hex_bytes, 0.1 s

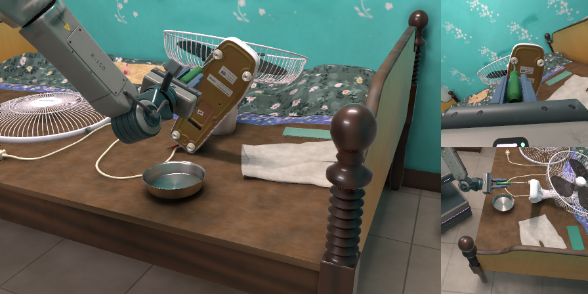R -66 250 989, 40 -13 91, 85 42 -31, 23. Camera 1007, -1 39 92, 100 2 0

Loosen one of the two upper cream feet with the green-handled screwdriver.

7FE8047FD7F8802ACBFFF
